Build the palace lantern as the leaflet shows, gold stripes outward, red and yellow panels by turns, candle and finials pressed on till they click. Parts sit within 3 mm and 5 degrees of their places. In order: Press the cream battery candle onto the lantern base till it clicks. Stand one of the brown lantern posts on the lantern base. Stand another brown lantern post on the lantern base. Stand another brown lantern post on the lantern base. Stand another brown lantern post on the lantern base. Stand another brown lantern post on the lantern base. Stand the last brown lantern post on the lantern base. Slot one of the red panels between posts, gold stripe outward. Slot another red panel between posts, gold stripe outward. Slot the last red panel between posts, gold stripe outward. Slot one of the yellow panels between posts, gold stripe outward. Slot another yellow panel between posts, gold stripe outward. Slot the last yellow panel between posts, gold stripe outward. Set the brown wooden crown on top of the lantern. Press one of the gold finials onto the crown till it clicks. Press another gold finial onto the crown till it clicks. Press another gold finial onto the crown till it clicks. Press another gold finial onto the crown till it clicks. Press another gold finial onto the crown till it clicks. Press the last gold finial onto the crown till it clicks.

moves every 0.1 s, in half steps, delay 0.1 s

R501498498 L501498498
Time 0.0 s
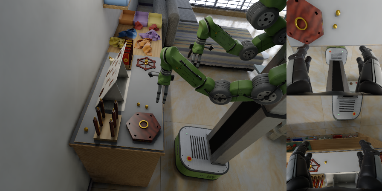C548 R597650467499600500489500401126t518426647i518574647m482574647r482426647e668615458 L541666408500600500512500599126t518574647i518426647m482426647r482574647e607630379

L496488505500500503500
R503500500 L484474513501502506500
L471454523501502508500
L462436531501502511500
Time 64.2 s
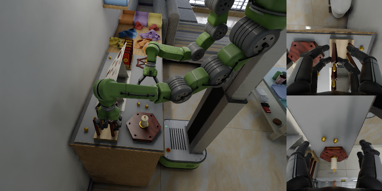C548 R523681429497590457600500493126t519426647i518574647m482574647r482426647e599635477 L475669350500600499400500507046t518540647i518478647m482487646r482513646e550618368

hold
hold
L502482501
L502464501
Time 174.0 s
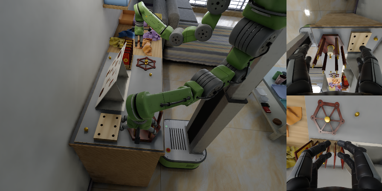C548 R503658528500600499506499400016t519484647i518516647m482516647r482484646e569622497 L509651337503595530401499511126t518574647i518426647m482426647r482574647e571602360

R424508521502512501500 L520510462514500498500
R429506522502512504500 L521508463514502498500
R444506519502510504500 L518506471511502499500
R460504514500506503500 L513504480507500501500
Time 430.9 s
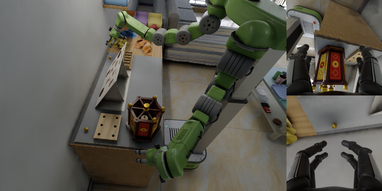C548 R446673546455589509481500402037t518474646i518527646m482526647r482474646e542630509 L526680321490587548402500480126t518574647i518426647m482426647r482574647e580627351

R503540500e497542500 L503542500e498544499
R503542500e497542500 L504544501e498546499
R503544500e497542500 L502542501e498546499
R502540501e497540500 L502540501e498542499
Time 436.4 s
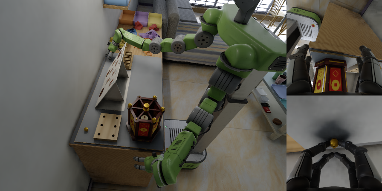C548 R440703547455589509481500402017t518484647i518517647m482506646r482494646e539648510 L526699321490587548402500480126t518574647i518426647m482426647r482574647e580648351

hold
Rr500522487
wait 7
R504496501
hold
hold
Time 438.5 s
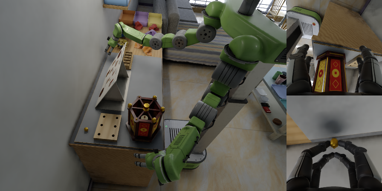C548 R441690547455589509481500402015t518485646i518516646m482505646r482495645e539638510 L526687321490587548402500480126t518574647i518426647m482426647r482574647e580637351

R503454500e497450500 L502454501e498456499
R503456500e497452500 L503456500e498458499
R503466500e497456500 L503466500e498466499
R503480500e497468500 L503482500e498480499
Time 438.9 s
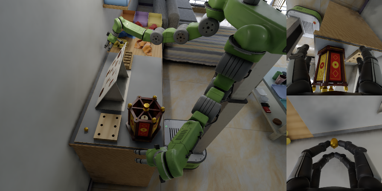C548 R441681547455589509481500402015t518485646i518516646m482505646r482495645e539628510 L526678321490587548402500480126t518574647i518426647m482426647r482574647e580627351

hold
hold
hold
hold
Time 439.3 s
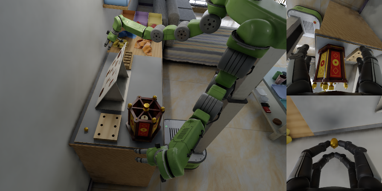C548 R441679547455589509481500402015t518485646i518516646m482505646r482495645e539624510 L526676321490587548402500480126t518574647i518426647m482426647r482574647e580625351

R524494499
R551490497
R581490491
R600488487
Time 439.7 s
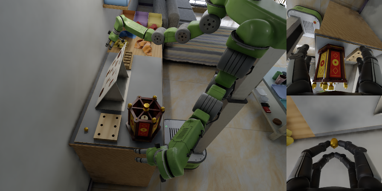C548 R445678546455589509481500402015t518485646i518516646m482505646r482495645e543630509 L526676321490587548402500480126t518574647i518426647m482426647r482574647e580625351

R609486485
R609482485
R606486485
R608490483
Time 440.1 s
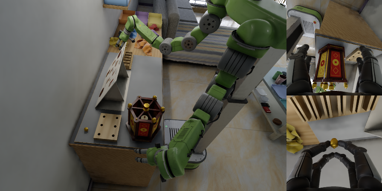C548 R467675543454588509481500402015t518485646i518516646m482505646r482495645e559646504 L526676321490587548402500480126t518574647i518426647m482426647r482574647e580624351

R608492483
R606492482
R604492478 L502498501
R599490469500496497500
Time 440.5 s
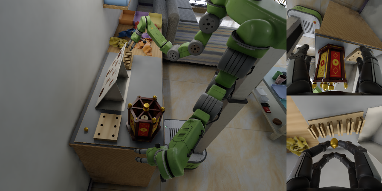C548 R489673540454588509481500402015t518485646i518516646m482505646r482495645e575655499 L526676321490587548402500480126t518574647i518426647m482426647r482574647e580625351

R585486450500490497500
R566480433498484499500
R540476414498478499500
R519474402500476497500
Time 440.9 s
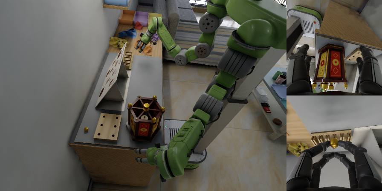C548 R507670529454588507487500401015t518485646i518516646m482505646r482495645e588658491 L526676321490587548402500480126t518574647i518426647m482426647r482574647e580625351

R510474398500474497500
R509476395498474499500
R511478393498474499500
R512478395498472499500
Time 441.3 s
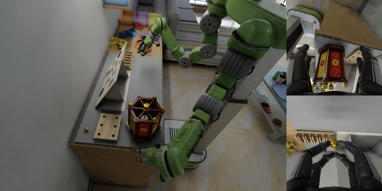C548 R510664508454589499504501400015t518485646i518516646m482505646r482495645e593657485 L526676321490587548402500480126t518574647i518426647m482426647r482574647e580625351

R511474396497472500500
R509472395497474500500
R509474395498474499500
R511478396498472499500
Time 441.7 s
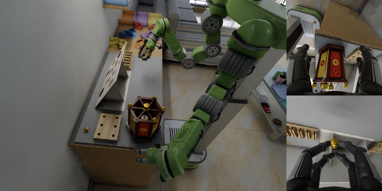C548 R512659485455589490523501403015t518485646i518516646m482505646r482495645e595655481 L526676321490587548402500480126t518574647i518426647m482426647r482574647e580625351

R508480399497474500500
R506482400497474500500
R500478398497476500500
R498476396497478500500
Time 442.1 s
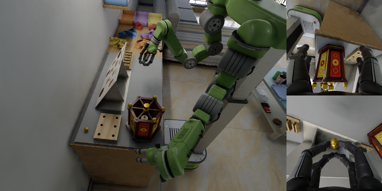C548 R513655463458589482541501409015t518485646i518516646m482505646r482495645e594653478 L526676321490587548402500480126t518574647i518426647m482426647r482574647e580625351

R495476397497480500500
R491478399498480499500
R490480397497482500500
R492484394497482500500
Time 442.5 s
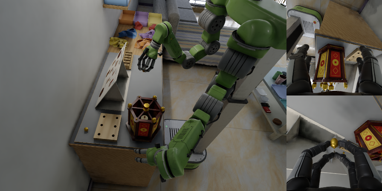C548 R512651441462589476554501416015t518485646i518516646m482505646r482495645e587649472 L526676321490587548402500480126t518574647i518426647m482426647r482574647e580625351

R495484394499482502500
R495482394499482502500
R491484396497482500500
R488486399497484500500
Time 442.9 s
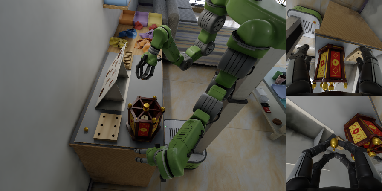C548 R510648418465589472564501423015t518485646i518516646m482505646r482495645e579646463 L526676321490587548402500480126t518574647i518426647m482426647r482574647e580625351

R488492399497486500500
R488498399497486500500
R490510423
R493520454
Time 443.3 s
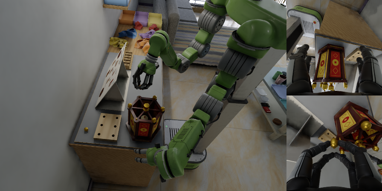C548 R507646396469589468572500430015t518485646i518516646m482505646r482495645e571642451 L526676321490587548402500480126t518574647i518426647m482426647r482574647e580625351

R497516482
R500504497
hold
hold
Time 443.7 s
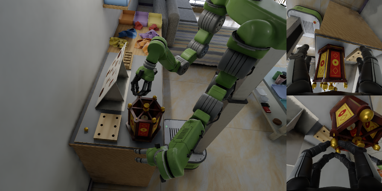C548 R506650390469589467573500431015t518485646i518516646m482505646r482495645e570643448 L526676321490587548402500480126t518574647i518426647m482426647r482574647e580625351

hold
hold
hold
R502500504
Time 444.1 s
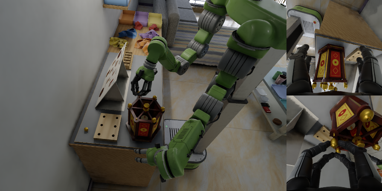C548 R506650389469589466573499431015t518485646i518516646m482505646r482495645e570644448 L526676321490587548402500480126t518574647i518426647m482426647r482574647e580625351

hold
hold
R500498503
Re517474514
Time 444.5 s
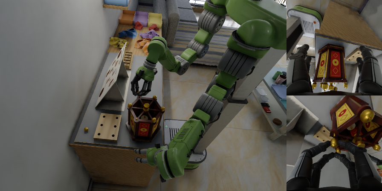C548 R506650390469589466573499431015t518485646i518516646m482505646r482495645e570644448 L526676321490587548402500480126t518574647i518426647m482426647r482574647e580625351

hold
hold
R506502502
R508506503
R506506505
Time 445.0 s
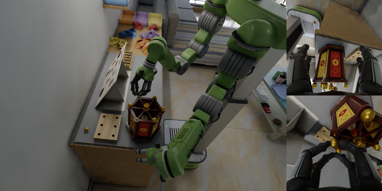C548 R506650390469589466573499431015t518485646i518516646m482505646r482495645e570644448 L526676321490587548402500480126t518574647i518426647m482426647r482574647e580625351

R505504504
hold
hold
hold
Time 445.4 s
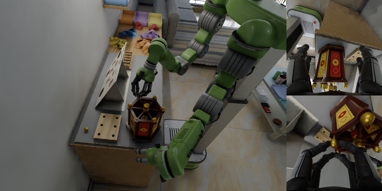C548 R506651390469589466573499431015t518485646i518516646m482505646r482495645e571645449 L526676321490587548402500480126t518574647i518426647m482426647r482574647e580625351

hold
R503500502
R505500504
R505502504
R503502502
R503504502
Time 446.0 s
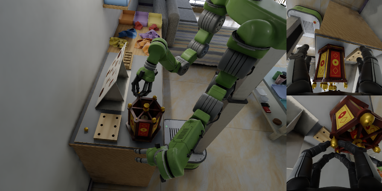C548 R507652390469589466573499431015t518485646i518516646m482505646r482495645e571645449 L526676321490587548402500480126t518574647i518426647m482426647r482574647e580625351

R504504501
R504504501
R503504502
hold
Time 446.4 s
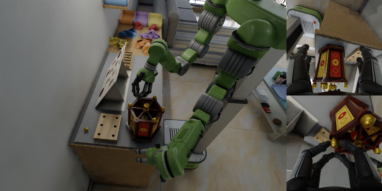C548 R507653390469589466573499431015t518485646i518516646m482505646r482495645e571646449 L526676321490587548402500480126t518574647i518426647m482426647r482574647e580625351

R503504502
R503504502
R503504502
R500504503
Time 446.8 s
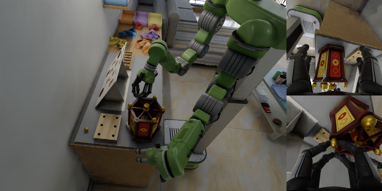C548 R507654390469589466573499431015t518485646i518516646m482505646r482495645e572646449 L526676321490587548402500480126t518574647i518426647m482426647r482574647e580625351

R500504503
R503504502
hold
R503504502
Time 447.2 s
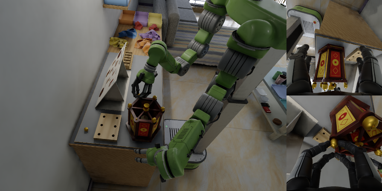C548 R507655390469589466573499431015t518485646i518516646m482505646r482495645e572647450 L526676321490587548402500480126t518574647i518426647m482426647r482574647e580625351

hold
R502506501
R502506501
R502498501
hold
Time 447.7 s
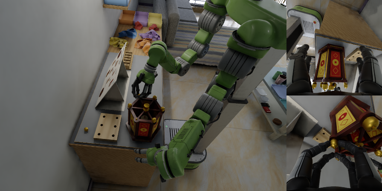C548 R507655390469589466573500431015t518485646i518516646m482505646r482495645e572647450 L526676321490587548402500480126t518574647i518426647m482426647r482574647e580625351

hold
R503500502
hold
hold
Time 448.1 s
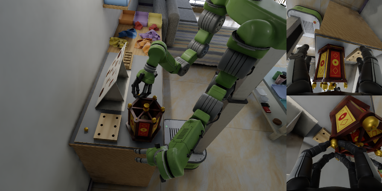C548 R507655390469589467573499431015t518485646i518516646m482505646r482495645e572647450 L526676321490587548402500480126t518574647i518426647m482426647r482574647e580625351

Rt500515494i500479491m500481490r500519490
Rt500506498i500491497m500492496r500508496
Rt500499500i500500501m500501500r500499500
Rt500499500i500501500
Rt500498500i500501500m500501500r500499500
Rt500498500i500502500m500502500r500498500
Rt500496500i500504500m500504500r500496500
Rt500490500i500510500m500516500r500484500
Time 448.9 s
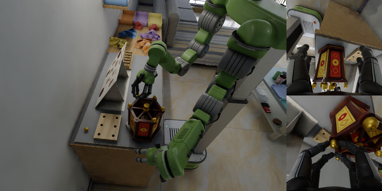C548 R507655390469589467573499431021t518482647i518518647m482508646r482492646e572647450 L526676321490587548402500480126t518574647i518426647m482426647r482574647e580625351

Rm500517501r500483501
Rt500495500i500505500
Rt501500500m500507500r500493500
Rt500501500r500497500
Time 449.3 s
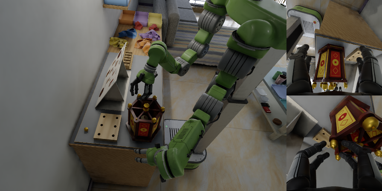C548 R507655390469589466573499431039t518472647i518527647m482523647r482477647e572647450 L526676321490587548402500480126t518574647i518426647m482426647r482574647e580625351

Rt500501500m500502500
R503490502
R503482502
R504474501
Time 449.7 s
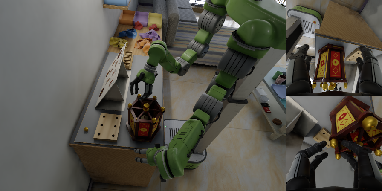C548 R507654390469589466573499431037t518473647i518527647m482526647r482474647e572647450 L526676321490587548402500480126t518574647i518426647m482426647r482574647e580625351

R504470501
R503468502
R502470504
R500478503
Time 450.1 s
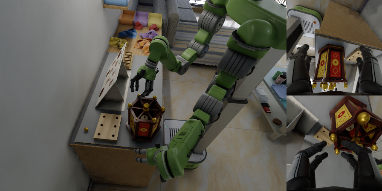C548 R507648390469589466573499431037t518473647i518527647m482526647r482474647e571644448 L526676321490587548402500480126t518574647i518426647m482426647r482574647e580625351

R502490501
hold
hold
R507496521t500496500i500504500m500504500r500495500
R509494543t500490500i500509500m500510500r500490500
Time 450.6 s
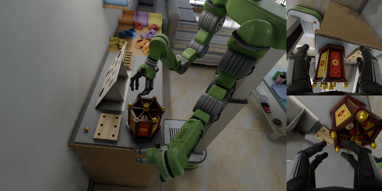C548 R507646390469589466573499431037t518473647i518527647m482526647r482474647e570642448 L526676321490587548402500480126t518574647i518426647m482426647r482574647e580625351

R512496566t500485500i500514500m500515500r500485500
R514498582500498500500t500483500i500517500m500518500r500482500
R514502588502496501500t500483500i500519500m500519500r500481500
R516506586503496500500t500483500i500519500m500519500r500481500
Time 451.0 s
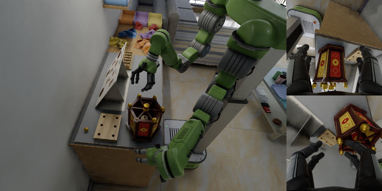C548 R509646403469589466573499432065t518459647i518540647m482540647r482460647e573644455 L526676321490587549402500480126t518574647i518426647m482426647r482574647e580625351

R516512586501494498500t500482500i500519500m500518500r500482500
R514516588501492498500t500483499i500518499m500518499r500482499
R516520586503492500500t500486500i500517499m500517499r500483499
R520522585501492498500
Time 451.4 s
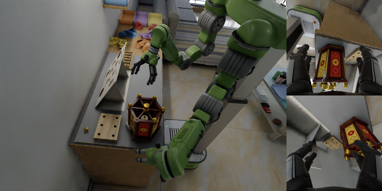C548 R512648421470589465576500435111t518436647i518563647m482563647r482437647e579647466 L526676321490587549402500480126t518574647i518426647m482426647r482574647e580625351

R521522586501494498500t500493500m500505500
R522518589503494500500t500497499i500501500
R520520590503492500500
R519522592501492498500
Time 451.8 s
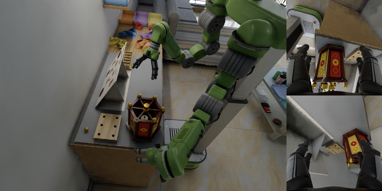C548 R516652439472589464579500439126t518426647i518574646m482574647r482426646e588649474 L526676321490587549402500480126t518574647i518426647m482426647r482574647e580625351

R517524591501492498500
R518524586503492500500t500500501
R518524583503492500500
R515524584503492500500
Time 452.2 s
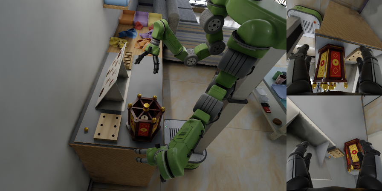C548 R519657458474589463583500444126t518426646i518574646m482574647r482426646e596648479 L526676321490587549402500480126t518574647i518426647m482426647r482574647e580625351

R516524586501492498500
R517524588501492498500
R520524585503494500500
R521524583503494500500
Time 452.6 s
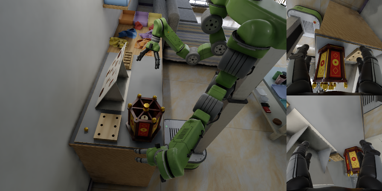C548 R523662475477589461586500449126t518426647i518574646m482574647r482426646e600645481 L526676321490587548402500480126t518574647i518426647m482426647r482574647e580625351

R518524583503492500500
R514522582503492500500
R512520568503494500500
R510514549503496500500
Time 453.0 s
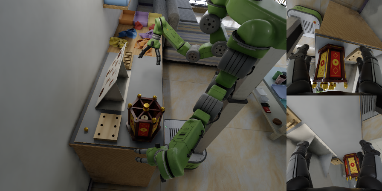C548 R526667493479590461589500454126t518426647i518574646m482574647r482426646e601641482 L526676321490587548402500480126t518574647i518426647m482426647r482574647e580625351

R506508525
hold
hold
hold
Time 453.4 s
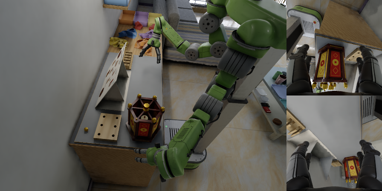C548 R527669499480590461590500456126t518426647i518574646m482574647r482426646e600640484 L526676321490587548402500480126t518574647i518426647m482426647r482574647e580625351

hold
B500505499
B501514498
B501525497
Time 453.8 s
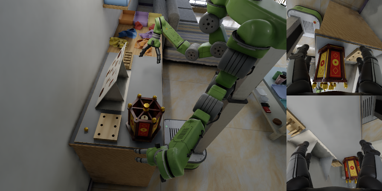C548 R527669499480590462589500455126t518426647i518574646m482574647r482426646e600640483 L526676321490587548402500480126t518574647i518426647m482426647r482574647e580625350

B502534496
B502543494
B503550493
B503555492
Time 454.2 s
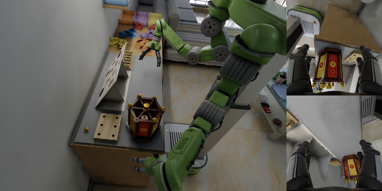C548 R527669487480590462589500454126t518426647i518574646m482574647r482426646e599640470 L523676309491587548402500482126t518574647i518426647m482426647r482574647e577625337

B503559492
B503561491
B504560491
B504558492
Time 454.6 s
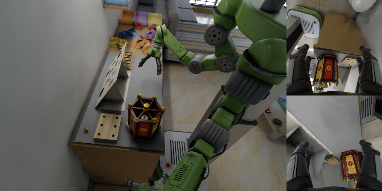C548 R526669464479590462588500452126t518426647i518574646m482574647r482426646e598640446 L518676286492587549401500484126t518574647i518426647m482426647r482574647e573625314

B503555493
R502500504 B502550493
B502543494
B502534495
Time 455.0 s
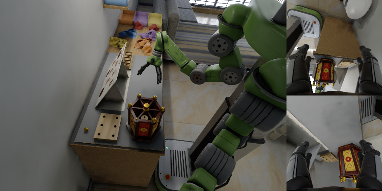C548 R525669442478590463587501450126t518426647i518574646m482574647r482426646e596640423 L512676265493587549401500486126t518574647i518426647m482426647r482574647e568625291

B502525497
B501515498
hold
hold
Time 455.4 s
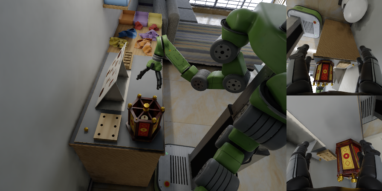C548 R524669432478590463586501449126t518426647i518574646m482574647r482426646e595640412 L510676255494587549401500487126t518574647i518426647m482426647r482574647e566625281

hold
hold
hold
hold
